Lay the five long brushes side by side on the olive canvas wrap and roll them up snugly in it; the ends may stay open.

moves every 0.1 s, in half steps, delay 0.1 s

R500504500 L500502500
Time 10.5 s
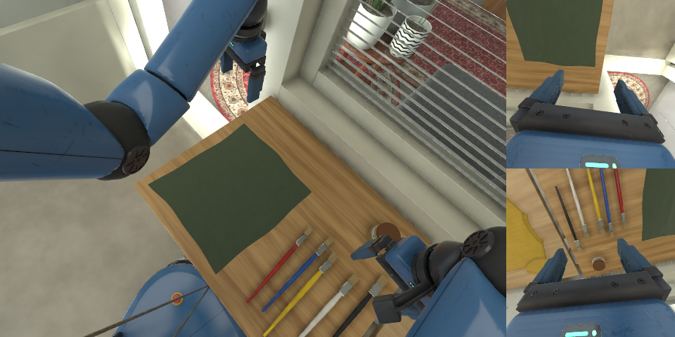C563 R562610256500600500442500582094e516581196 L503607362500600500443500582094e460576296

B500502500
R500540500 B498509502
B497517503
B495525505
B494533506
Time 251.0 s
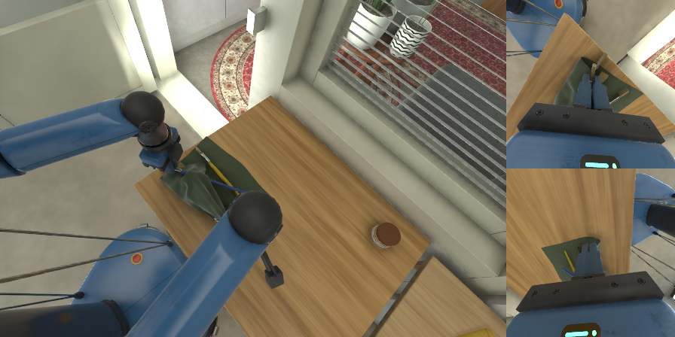C563 R506645278497600503423500437002e457598214 L460656328503600499528500596007e384597297

L492538499
L491540501
L491540501
L490540503500498500500
L492540503
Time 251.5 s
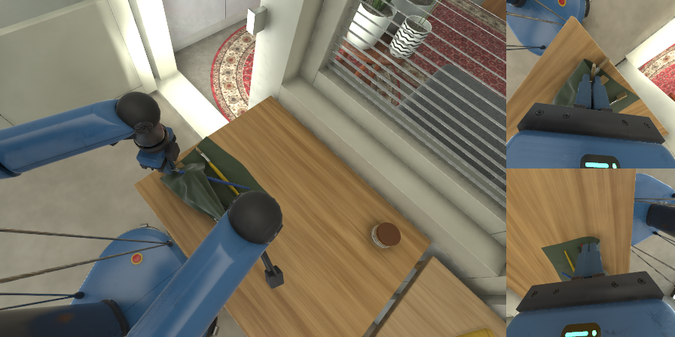C563 R506645278497600503423500437002e457598214 L458656328503600499522500598007e382597296

L493540502
L491540501
L493540502
hold
hold
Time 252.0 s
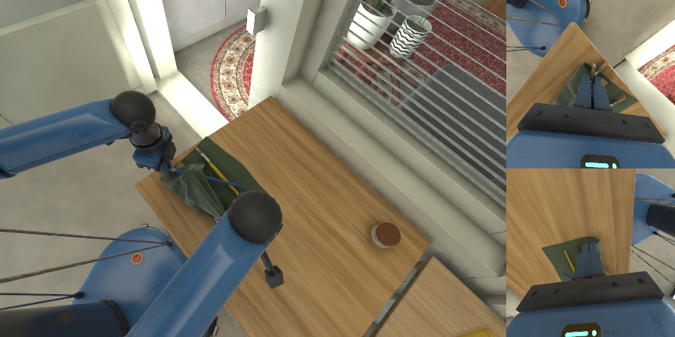C563 R506645278497600503423500437002e457598214 L456656328503600499521500598007e381597296

hold
L497540501
L495540502
L492538503
L490538503
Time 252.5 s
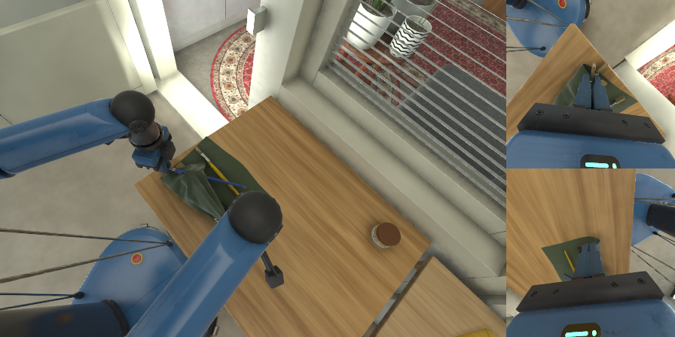C563 R506645278497600503423500437002e457598214 L455656329503600499521500598007e381597295

L488540502
L489540500
L491540501
L492540503
L492540503
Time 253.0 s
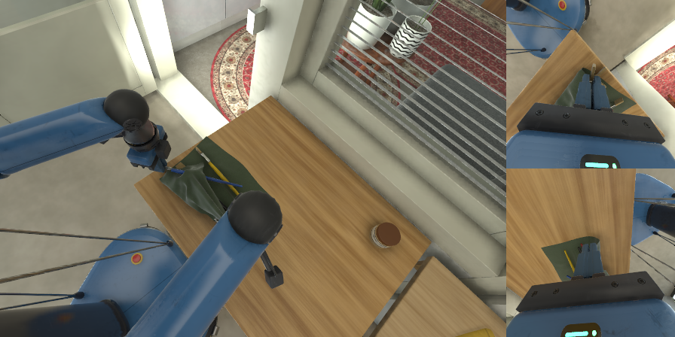C563 R506645278497600503423500437002e457598214 L453656329503600499521500598007e379597294

L492540503
hold
hold
hold
hold
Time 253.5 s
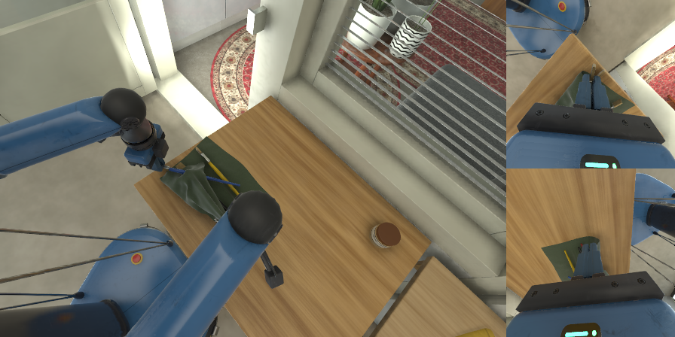C563 R506645278497600503423500437002e457598214 L451656330503600499521500598007e378597294

L496540500
L491540501
L490540503
L490540503
L488540502
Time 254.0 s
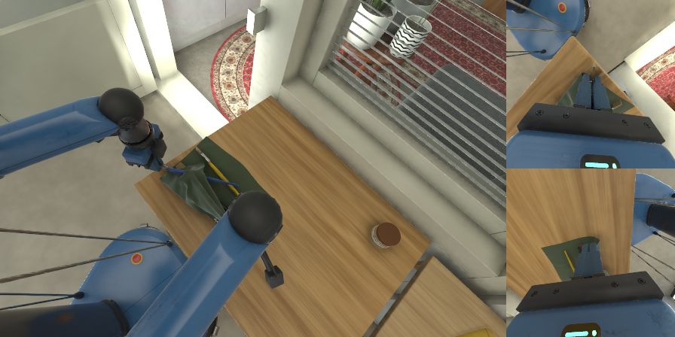C563 R506645278497600503423500437002e457598214 L450656330503600499521500598007e377596293

L486540503
L486540503
L488540502
L488540502
L490540505
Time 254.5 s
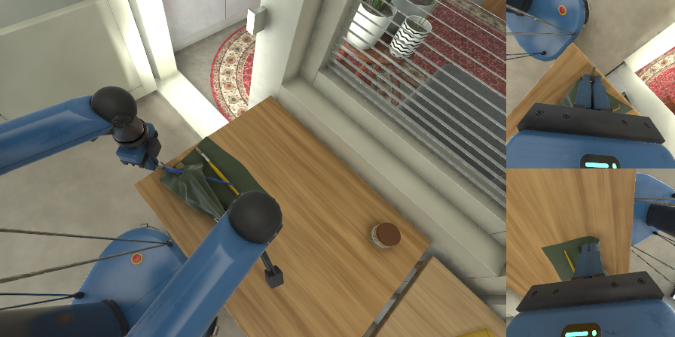C563 R506645278497600503423500437002e457598214 L447656330503600499522500598007e375596291

L492540503
hold
hold
hold
hold
L500540500
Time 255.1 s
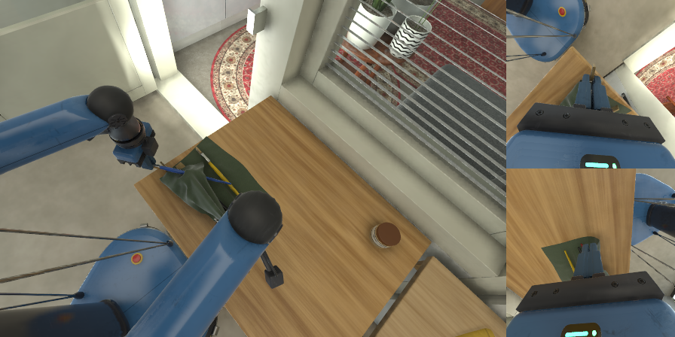C563 R506645278497600503423500437002e457598214 L445656331503600499521500598007e375596291

hold
hold
hold
hold
hold
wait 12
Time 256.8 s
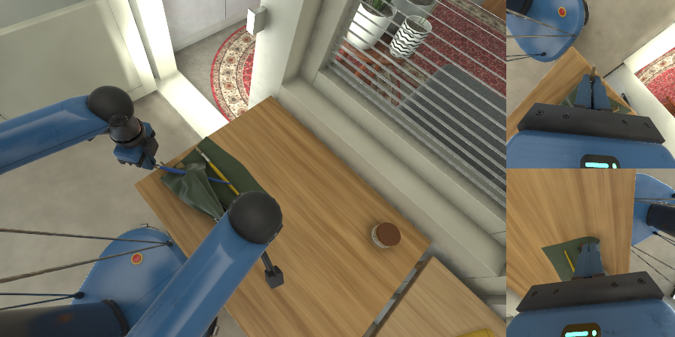C563 R506645278497600503423500437002e457598214 L445656331503600499521500598007e375596291

hold
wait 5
L495540502
L488540502
L484538502
L481538503
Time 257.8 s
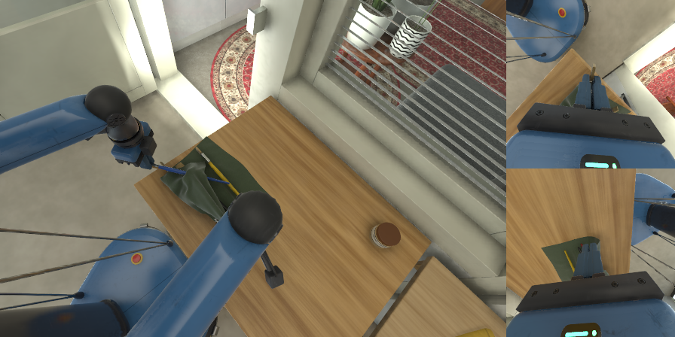C563 R506645278497600503423500437002e457598214 L444656331503600499521500598007e374596290

L478540506
L474540507
L472540511502502501500
L473540515502506501500
L471538519499508502500
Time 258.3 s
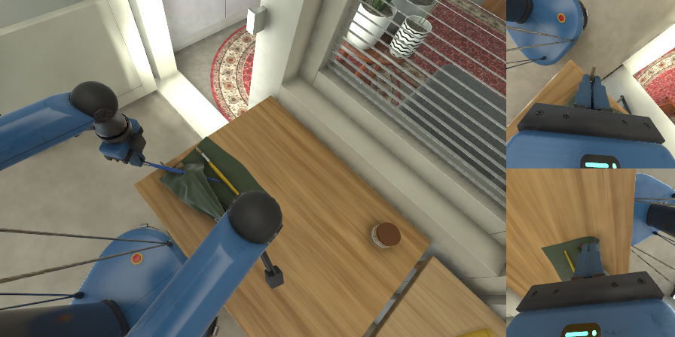C563 R506645278497600503423500437002e457598214 L437656333503600500523500597007e372594286

L470538521499510502500
L470540522502510501500
L471540525502510501500
L472540528500512500500
L476540529500512500500
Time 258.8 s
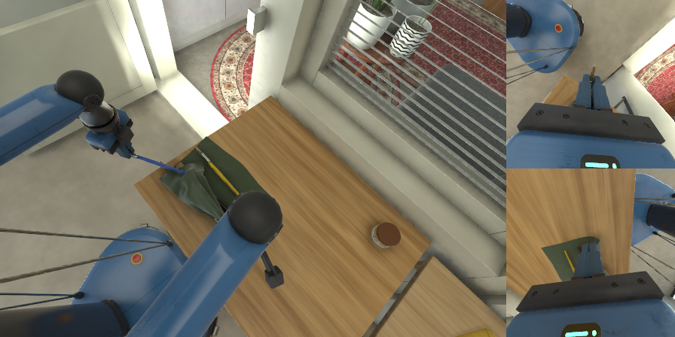C563 R506645278497600503423500437002e457598214 L429656339503600499533500595007e373594282

L476540529502510501500
L474540528501510503500
L476538529501510503500
L479536531502508501500
L479534531502508501500
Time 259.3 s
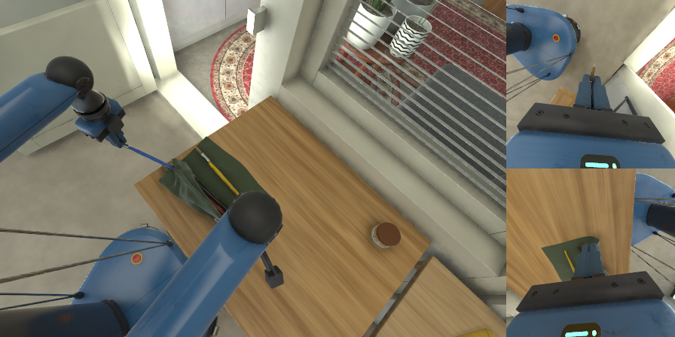C563 R506645278497600503423500437002e457598214 L423656347503600499543500590007e378595281

L481534527501508503500
L484534524499508502500
L489536523500508500500
L492536520
L492536514500502500500
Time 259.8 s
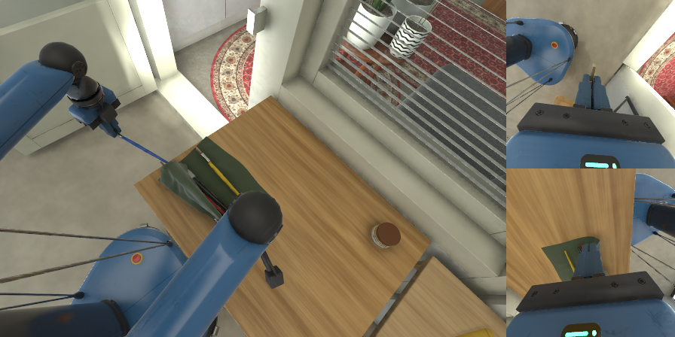C563 R506645278497600503423500437002e457598214 L419655354503600499549500587007e382596283

L497536507500502500500
L499538502
hold
hold
hold
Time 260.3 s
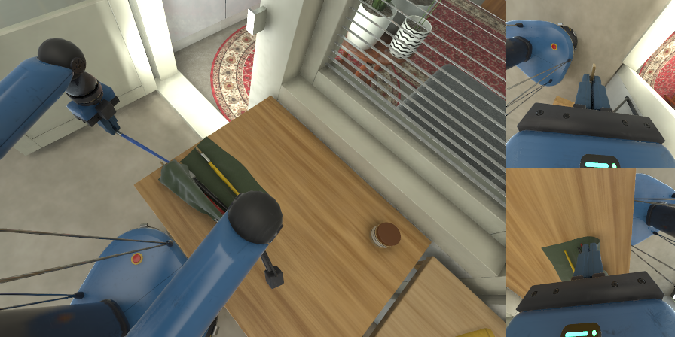C563 R506645278497600503423500437002e457598214 L418654356503600499550500586007e383596284

hold
L504528501500502500500
L507518503500504500500
L510512506498506499500
L514512508498506499500
L522510509501506498500
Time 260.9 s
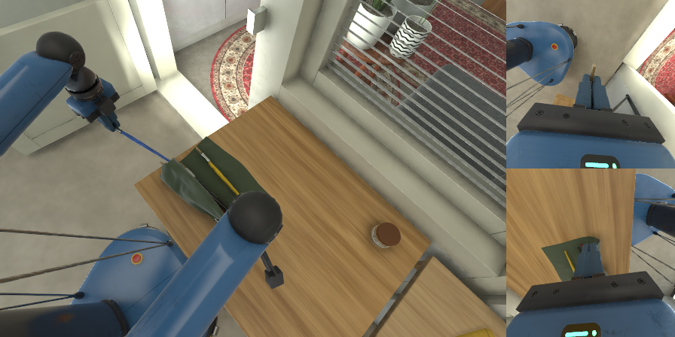C563 R506645278497600503423500437002e457598214 L419650356503600498552500585007e384596285

L529512507501508498500
L534514507498510499500
L540516507498510499500
L547520506498510499500
L554526504498510499500
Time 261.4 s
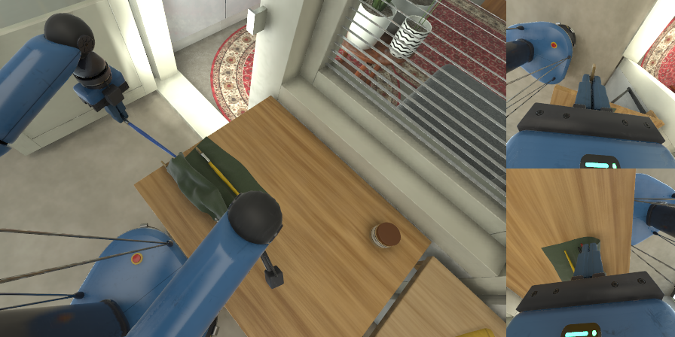C563 R506645278497600503423500437002e457598214 L428643359503600498559500581007e386597291

L558530499499510497500
L561532494499510497500
L565534487501510498500
L567538481501510498500
L566544479498510499500
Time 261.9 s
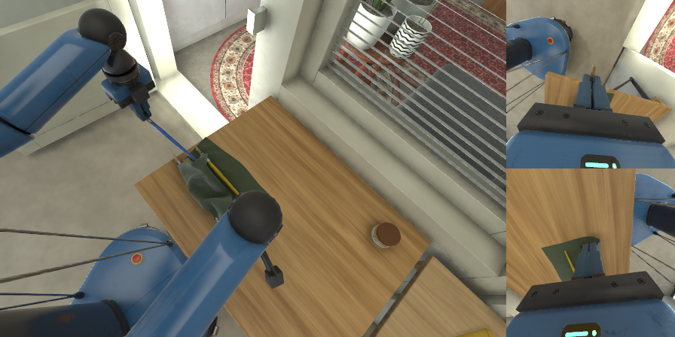C563 R506645278497600503423500437002e457598214 L444640358503600497567500575007e390598299

L564548478498508499500
L561552477499506497500
L556554473499504497500
L550556470499504497500
L545558468498504499500
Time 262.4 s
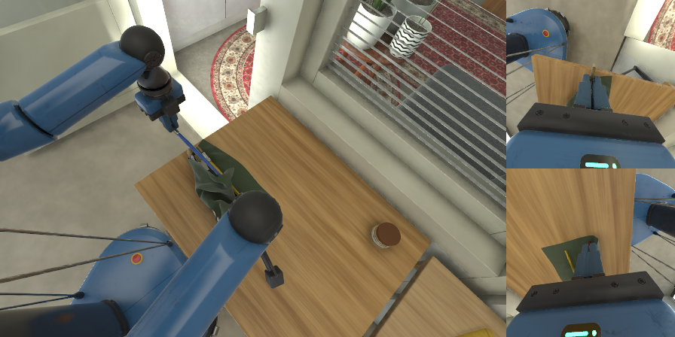C563 R506645278497600503423500437002e457598214 L461643351504600496572500570007e396597304

L540560469
L535560471499502497500
L527560474
L521558478
L518558481
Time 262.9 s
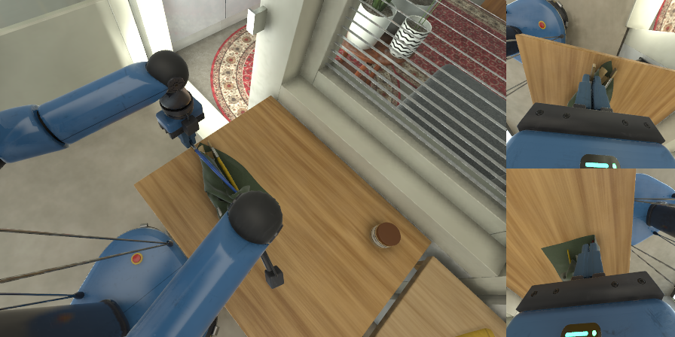C563 R506645278497600503423500437002e457598214 L472649343504600496573500568007e400597305

L513556484
L506548490
hold
L500540500
hold
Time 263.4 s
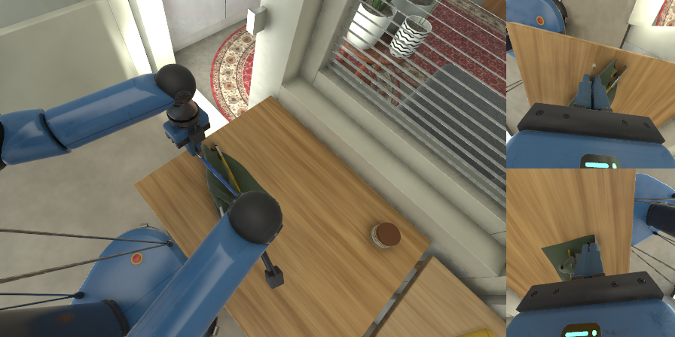C563 R506645278497600503423500437002e457598214 L475652340504600496573500568007e401597305

hold
hold
L495532502
R501538498 L489524506
R499536497 L486520509
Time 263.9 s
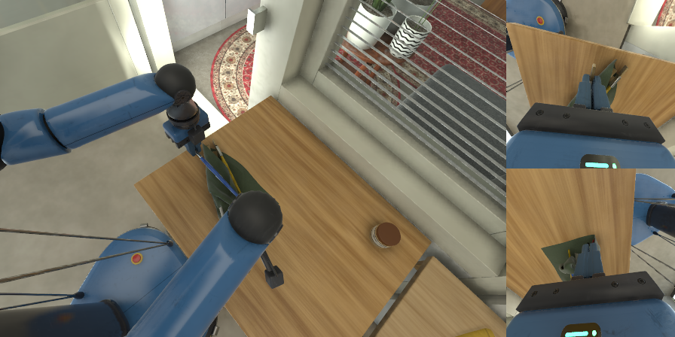C563 R506645278497600503423500437002e457598214 L474651340505600496573500568007e401597305

R496536499 L483520510
R496536499 L476518512500502500500
R496536499 L471518514
R494536498 L468518515
R493536495 L466518517500502500500
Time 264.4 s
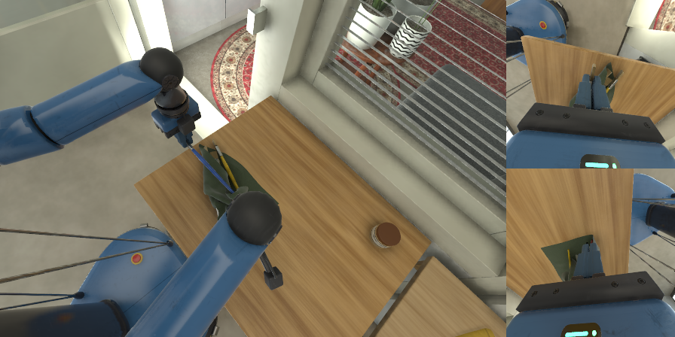C563 R506644277497600503423500437002e457598214 L468646343505600495574500567007e397597304

R491538494 L461522517
R489538496 L460524519499502502500
R488540493 L457526517499504502500
R488540491 L454528518
R488540491 L450530519500504500500
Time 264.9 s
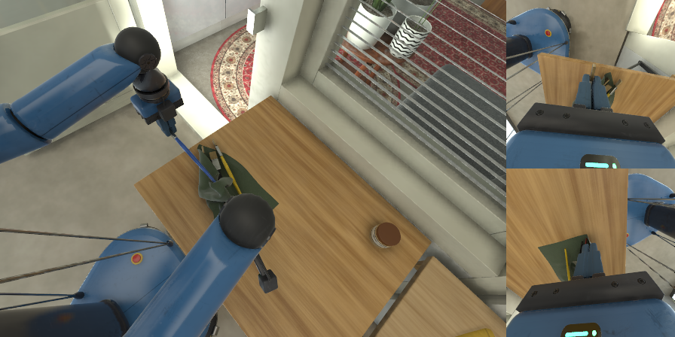C563 R503644276497600503423500437002e455597212 L458641348504600495576500566007e393598302

R488542493 L450532519
R487544490 L450538517502504501500
R485544488 L452542518502506501500
R485544488 L451546515500506500500
R485546490 L452548513500506500500
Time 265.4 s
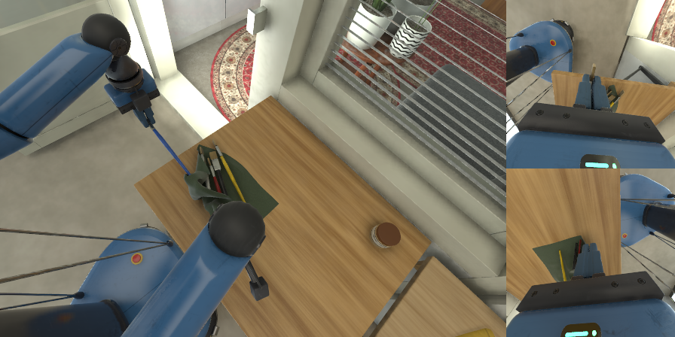C563 R499644274497600503423500437002e453597208 L444639353504600495578500562007e388598297

R484546487 L455552510500506500500
R484548487 L460554510501506503500
R482548486 L461556511501506503500
R482548486 L462558509500506500500
R484550487 L467558506500504500500
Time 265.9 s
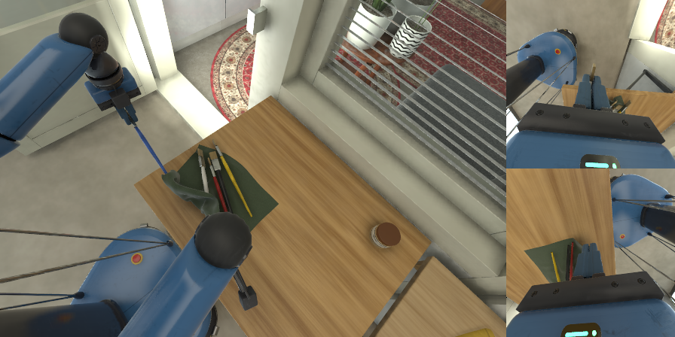C563 R495646270497600503423500437002e450596204 L432643356504600495582500558007e386597293

R484550487 L472556506500504500500
R485550490 L474556505500506500500
R485552490 L477556504500506500500
R487550490 L482556502
R488548491 L484556502500504500500
